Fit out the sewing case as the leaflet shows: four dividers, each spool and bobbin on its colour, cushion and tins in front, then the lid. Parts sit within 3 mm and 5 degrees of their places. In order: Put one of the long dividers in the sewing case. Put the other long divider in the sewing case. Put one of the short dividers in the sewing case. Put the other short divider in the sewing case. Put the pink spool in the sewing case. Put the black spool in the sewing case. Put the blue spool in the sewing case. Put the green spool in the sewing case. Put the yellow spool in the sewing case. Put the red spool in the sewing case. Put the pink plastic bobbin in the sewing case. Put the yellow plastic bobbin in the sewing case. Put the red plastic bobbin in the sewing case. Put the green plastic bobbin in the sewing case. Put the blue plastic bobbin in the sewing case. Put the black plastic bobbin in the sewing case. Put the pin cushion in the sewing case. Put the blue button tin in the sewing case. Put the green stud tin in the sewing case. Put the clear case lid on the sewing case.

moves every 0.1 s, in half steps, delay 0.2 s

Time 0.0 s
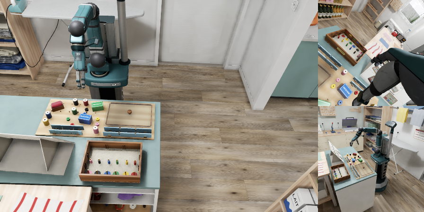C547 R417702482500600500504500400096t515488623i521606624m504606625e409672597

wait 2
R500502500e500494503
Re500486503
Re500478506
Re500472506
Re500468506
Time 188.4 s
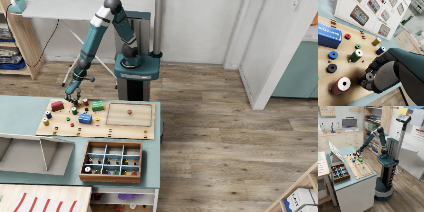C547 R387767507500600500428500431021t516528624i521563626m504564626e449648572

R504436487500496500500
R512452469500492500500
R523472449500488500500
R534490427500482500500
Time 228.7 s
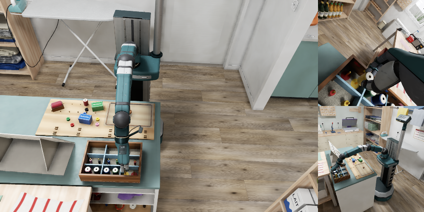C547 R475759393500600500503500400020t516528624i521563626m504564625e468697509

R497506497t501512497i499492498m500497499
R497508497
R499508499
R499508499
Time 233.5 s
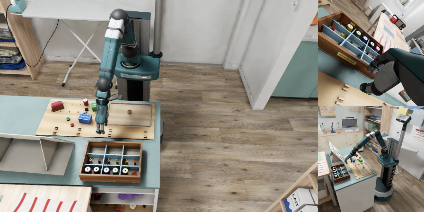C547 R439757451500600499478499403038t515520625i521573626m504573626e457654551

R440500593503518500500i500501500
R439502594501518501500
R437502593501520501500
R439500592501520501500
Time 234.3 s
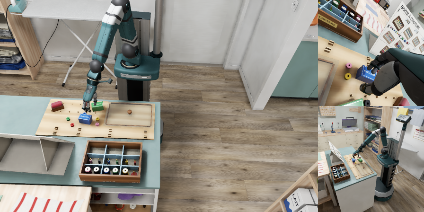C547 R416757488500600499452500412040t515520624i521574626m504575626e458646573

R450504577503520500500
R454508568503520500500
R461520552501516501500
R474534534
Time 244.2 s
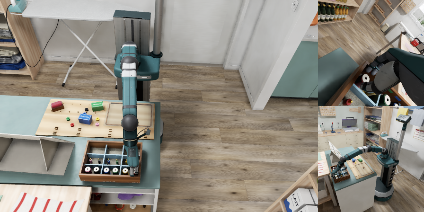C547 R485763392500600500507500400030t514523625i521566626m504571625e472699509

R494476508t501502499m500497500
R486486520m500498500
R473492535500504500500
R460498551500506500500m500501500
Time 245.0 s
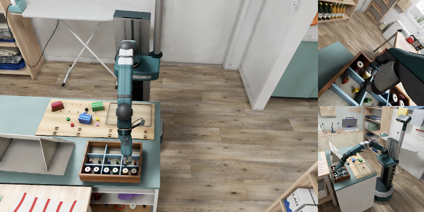C547 R474758407500600499502499400028t515525624i521568626m504569625e467678520

R437500582500510500500
R437502579500512500500m500501500
R436504580503512500500
R434502582503512500500
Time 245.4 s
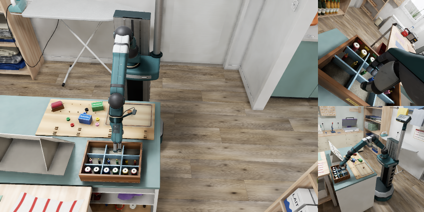C547 R461758424500600499495499400030t515524625i521569626m504569625e463666532

R433500586503514500500
R433496589501514501500
R432498587501514501500
R429500584501516501500
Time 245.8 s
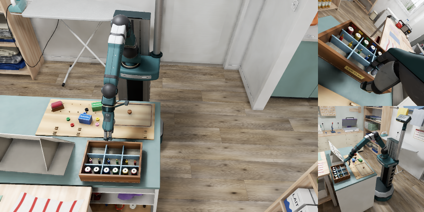C547 R448758441500600499485499401030t515524625i521569626m504570626e459657544

R432502579503516500500
R436500575503516500500
R444500566501514501500
R453502558500512500500
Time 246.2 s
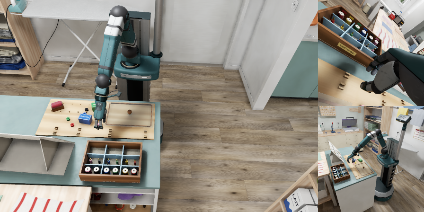C547 R435758458500600500474500403030t515524625i521569626m504570626e457652555

R463516545501510499500
R472532531501508499500
R484542515
R493542504
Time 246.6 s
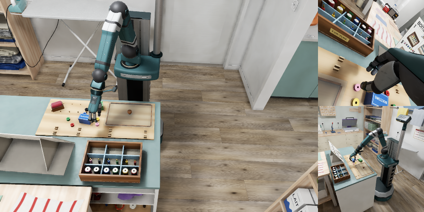C547 R428761467500600500467500406030t515524625i521569626m504570626e455651558

R497542500
R497542500500500500500
R499540501
R500534503
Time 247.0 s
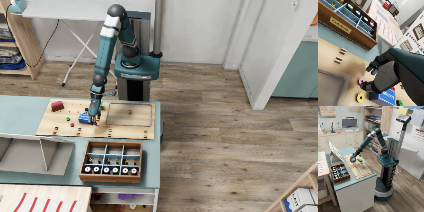C547 R427770468500600500466500406030t515524625i521569626m504570626e453653553

R501526501
R501518501
R501510499
hold
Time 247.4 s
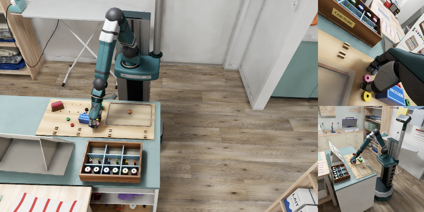C547 R427776468500600500466500406030t515524625i521569626m504570626e452655549

R500500500
hold
Rt500500499
R500502503
Rt500506500i500493500m500494500
R500502503t500504500
Rt500504500i500492499m500494500
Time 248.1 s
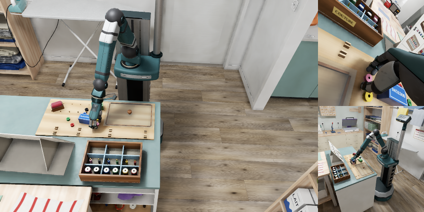C547 R427776468500600500466500406030t515524624i522569626m504570626e452655549

Rt500505500i499491499m500494500
Ri499492499m500494500
Rt500504500i500493500m500494500
Rt500499500i500492499m500499499
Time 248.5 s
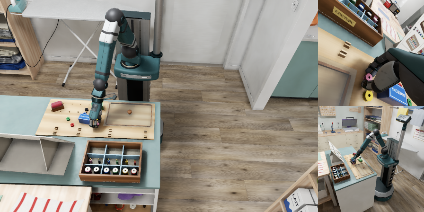C547 R427776468500600500466500406017t515530624i521562626m504562626e452655549

Rt500504499i500496499m501498499
Rt501509497i499494497m501497498
Rt501511497
Rm500496499
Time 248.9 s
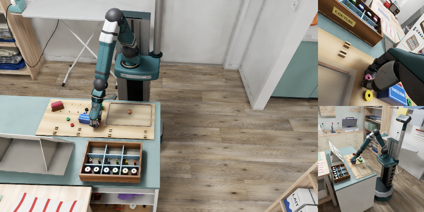C547 R427776468500600500466500406015t515530625i521559626m504560626e452655549

Ri500493498
hold
R499500501
R500494503
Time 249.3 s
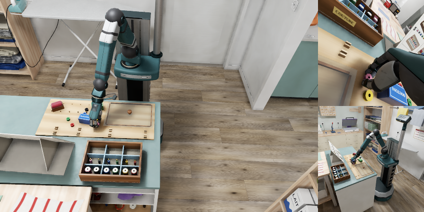C547 R427776468500600500466500406013t515531624i521559626m504560626e452655549

R500486503
R499470499
R497454497
R500444500
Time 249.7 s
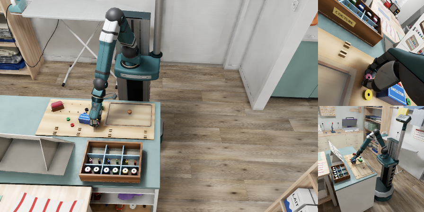C547 R427775469500600500466500406013t515531624i522558626m504560626e452654551

R501440499
R503446483500498500500
R502456462500496500500
R500476438500496500500
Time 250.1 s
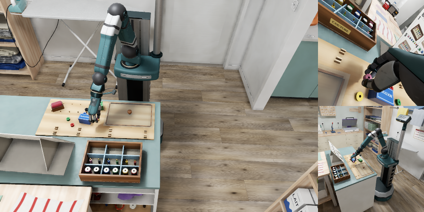C547 R427763468500600500466500406013t515531624i522558626m504560626e455651558

R502492422500494500500
R503500410500494500500
R506502404500494500500
R506502401500494500500
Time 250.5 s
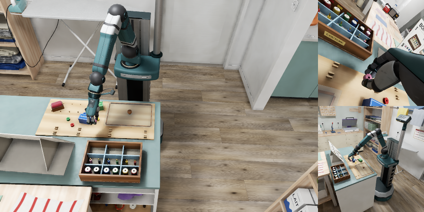C547 R427759455500600500470500405013t515531624i522558626m504560626e454655550

R506502401499494501500
R505500400497494500500
R505498400497494500500
R502498405
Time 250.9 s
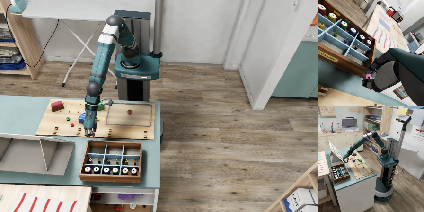C547 R428759435500600501474501403013t515531624i522558626m504560626e452664536

R502500414499496501500
R500506426
R500512438497498500500
R500522460
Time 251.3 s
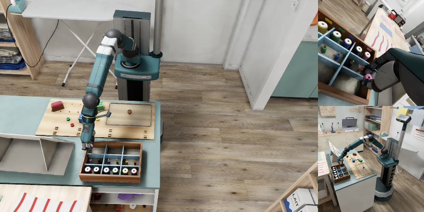C547 R429759416500600501477501403013t515531624i522558626m504560626e451676523

R502530479
R501526493
R503518497
hold
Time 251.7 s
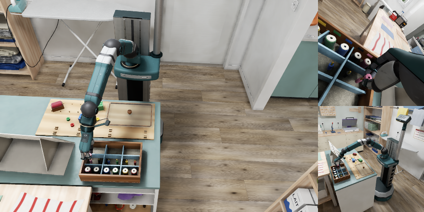C547 R429764408500600500478500403013t515531624i522558626m504560626e450683519

hold
R500500500
hold
hold
R499500499
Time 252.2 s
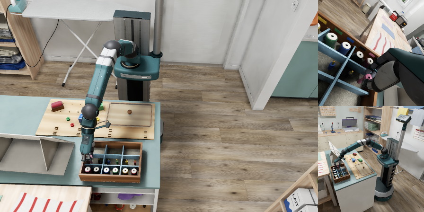C547 R429765408500600500478500403013t515531624i522558626m504560626e450683518

R500502497
R500504497
R500506497
hold
R500504500
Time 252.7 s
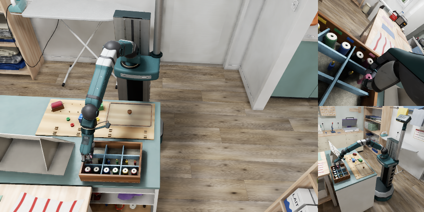C547 R429766407500600500478500402013t515531624i522558626m504560626e450684518

R500504500t502509498i499495498m500496498
R499504501
hold
hold
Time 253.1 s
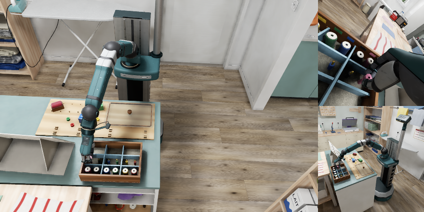C547 R429767407500600500478500402013t516531624i522558626m504559626e450684518

hold
R501506501
R501510501
R501510501
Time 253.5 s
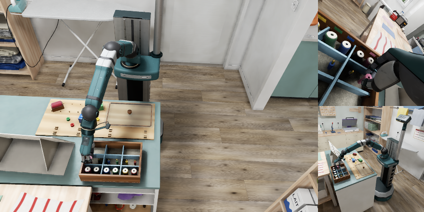C547 R429767407500600500478500403013t517531624i521559626m504559625e450684518

R500508500
R500506500
hold
Rt499509498
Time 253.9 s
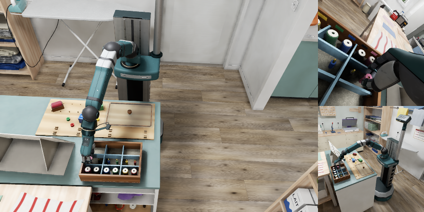C547 R429769408500600500478500402013t517531624i521559626m504559625e450685517

hold
Rt499507498i500495499m500497499
Rt500502500i500499500m500499500
Rt501499500i500501500m500501500
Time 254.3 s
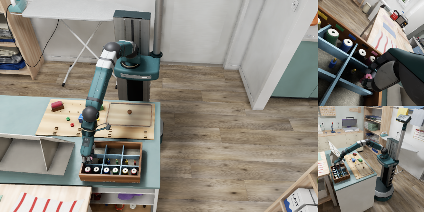C547 R429769408500600500478500402013t516531625i521559626m504559625e450685517

Rt501497500i500503500m500503500
Rt501495500i500505500m500505500
Rt500495499i500507499m500507499
Rt499499500m500507500
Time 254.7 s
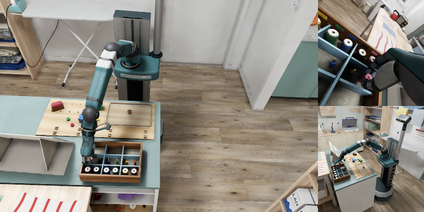C547 R429769408500600500478500402017t516529625i522561626m504561626e450685517

Ri500502500m500505500
Rt499502500
hold
Rm500501500
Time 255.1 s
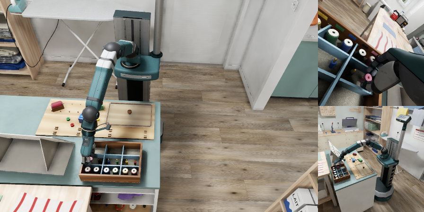C547 R429769408500600500478500402025t516526625i522566625m504567625e450685517

hold
hold
R500492500m501500500
R500482500
R500472500m500499500
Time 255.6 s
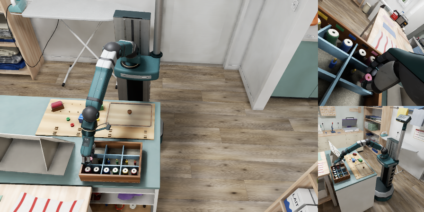C547 R429769408500600500478500402024t515527624i522566626m504568625e450685517

R500468500
R501462504m499499500
R501460510i500501500
R501474530
